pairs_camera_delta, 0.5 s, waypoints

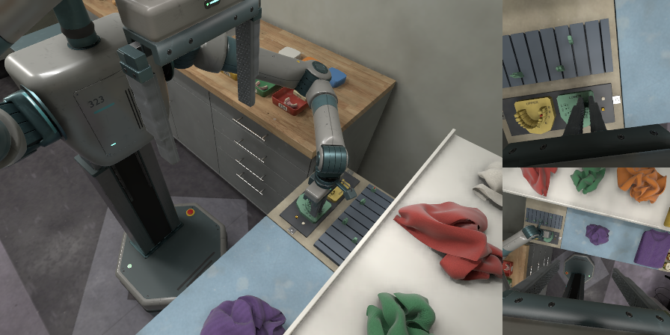R -52 -59 389, 0 63 77, -65 59 -48, 128. L 213 142 997, 0 63 77, -71 55 -45, 13. Base. Camera 914, 0 -63 -77

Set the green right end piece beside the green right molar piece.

R: position x=+0 y=+0 z=+0 rotation rx=+0.0 ry=+0.1 rz=+0.0 | L: position x=+0 y=+5 z=+8 grip=-3 | base forward=+0 left=+0 turn_left=+0.0
